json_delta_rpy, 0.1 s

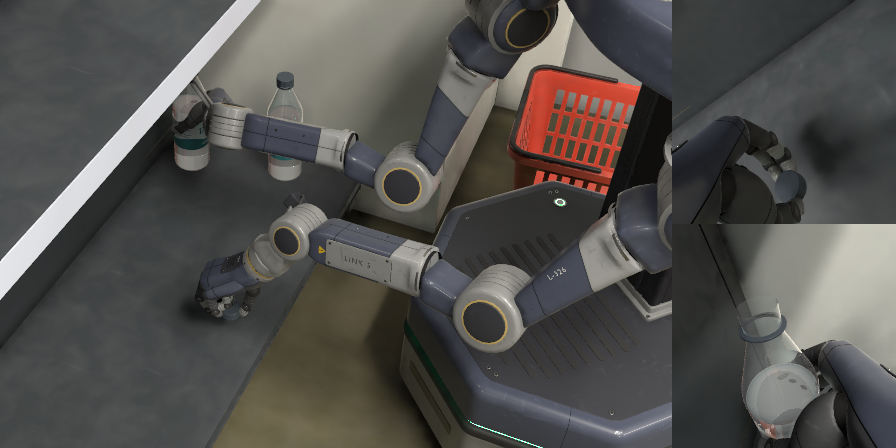R 448 -617 131, 48 -57 -66, -77 -64 0, 54, tips 14 13 124, 21 80 125, 4 84 125, -13 82 122, -28 79 109. L 504 -217 63, 0 1 -100, -83 56 1, 22, tips 15 -27 124, 23 -64 125, 6 -64 125, -11 -43 56, -22 -42 51. Camera 776 730 1224, -30 -64 -70, -92 39 4

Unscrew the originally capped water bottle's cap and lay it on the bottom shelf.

{"right": {"position": {"x": -3.9, "y": -13.4, "z": -3.1}, "rotation": {"roll": 0.0, "pitch": 0.2, "yaw": -1.1}, "grip": 0.40}, "left": {"position": {"x": 0.1, "y": 0.7, "z": -8.9}, "rotation": {"roll": -0.2, "pitch": -0.1, "yaw": -0.2}, "grip": 0.08}}
